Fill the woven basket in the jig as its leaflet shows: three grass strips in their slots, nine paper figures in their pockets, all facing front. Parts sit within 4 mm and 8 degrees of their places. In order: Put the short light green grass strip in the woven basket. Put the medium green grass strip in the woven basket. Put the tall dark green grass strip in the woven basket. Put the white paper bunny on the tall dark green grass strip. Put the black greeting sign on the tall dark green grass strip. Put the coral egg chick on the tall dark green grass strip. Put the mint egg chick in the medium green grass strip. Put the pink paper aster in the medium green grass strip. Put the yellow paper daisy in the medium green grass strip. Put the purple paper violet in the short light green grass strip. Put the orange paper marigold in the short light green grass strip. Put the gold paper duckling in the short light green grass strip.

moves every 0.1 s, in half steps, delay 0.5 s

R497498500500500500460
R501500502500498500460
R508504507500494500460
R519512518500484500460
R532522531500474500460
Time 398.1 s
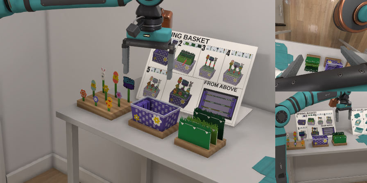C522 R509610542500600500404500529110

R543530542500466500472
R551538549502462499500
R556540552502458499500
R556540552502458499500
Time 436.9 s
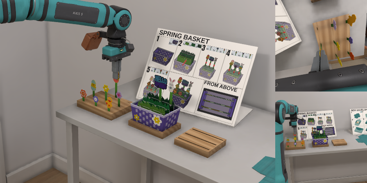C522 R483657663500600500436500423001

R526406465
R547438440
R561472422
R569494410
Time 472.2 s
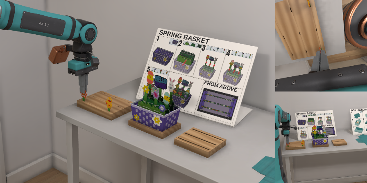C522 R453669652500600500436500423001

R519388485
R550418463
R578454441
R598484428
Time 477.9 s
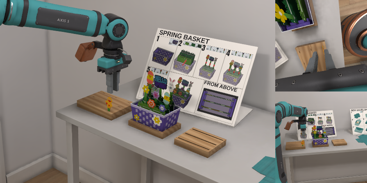C522 R480662630501600500436500423020

hold
R497498500500500500480
hold
hold
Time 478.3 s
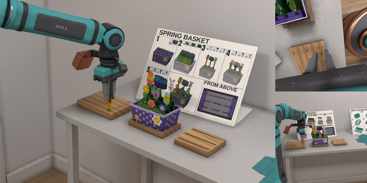C522 R478667631500600500436500423020

hold
R499492498
R499482498
R499464498
R497442500
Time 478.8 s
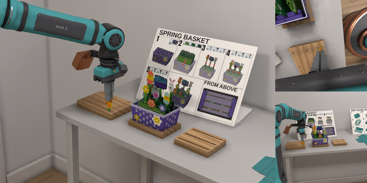C522 R478667631500600500436500423001

R499418498
R502398496
R517398486
R546420471
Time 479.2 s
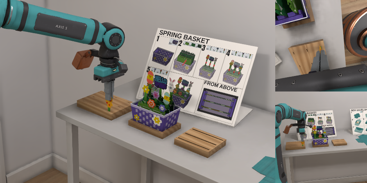C522 R478666631500600500436500423001

R575452456
R593478447
R594494444
R584502449
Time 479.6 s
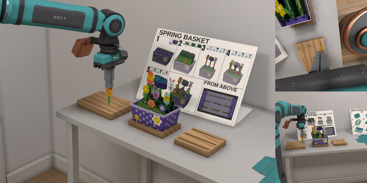C522 R479650631500600500436501423001

R566506458
R543508471
R523508484
R508504494
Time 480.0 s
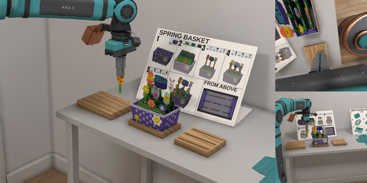C522 R493641623500600501436500423001

hold
hold
R500506503
R503512508
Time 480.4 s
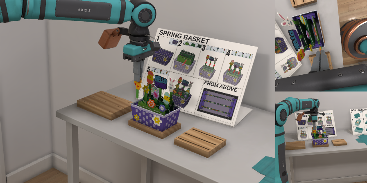C522 R505643616500600501436500423001

R506518508
R505516506
R501516502
R498518501
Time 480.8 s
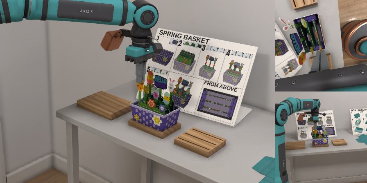C522 R506644615500600500436500423001

R497526500
R497534500
R498538497
R498534497
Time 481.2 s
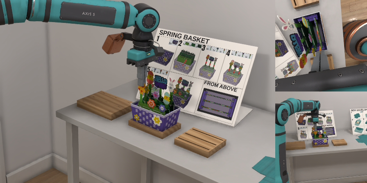C522 R507647617500600500436500423001

R496522498
hold
hold
hold
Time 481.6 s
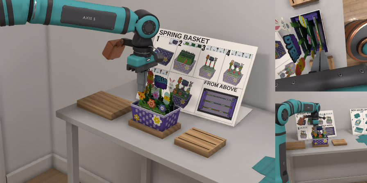C522 R507654617500600500436500423001

hold
hold
hold
R499498498501500502515
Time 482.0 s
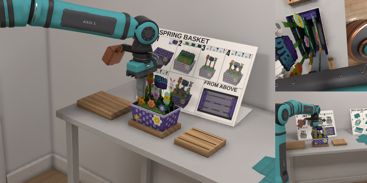C522 R507657617500600500436500423001

R499498498501500502509
hold
hold
R496492498
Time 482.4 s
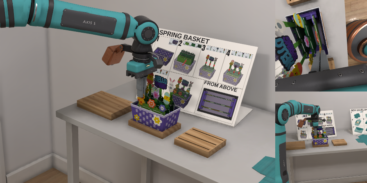C522 R507657617500600500436500423001

R497484500
R498470497499500498514
R497452490
R494432477
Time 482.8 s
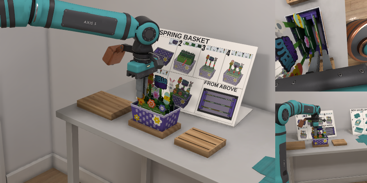C522 R507657617500600501436500423010

R492416458
R492412445
R491418443
R492434451
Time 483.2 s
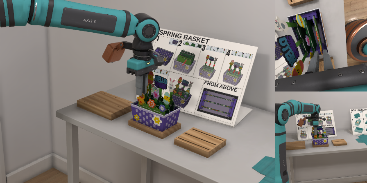C522 R507652616500600500436500423024

R493452465
R496470478
R497484490
hold
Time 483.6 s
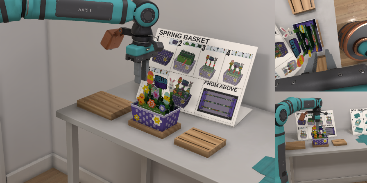C522 R506637607500600500436500423024

hold
hold
hold
hold
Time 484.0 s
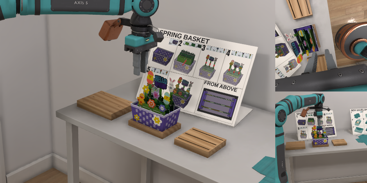C522 R505630603500600500436500423024

hold
hold
hold
hold
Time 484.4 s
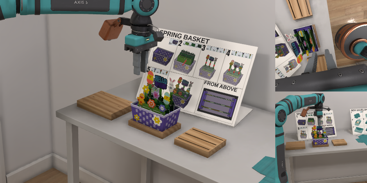C522 R505630603500600500436500423024

hold
hold
hold
hold
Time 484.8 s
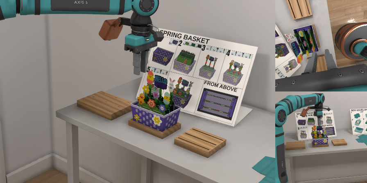C522 R505630603500600500436500423024

done
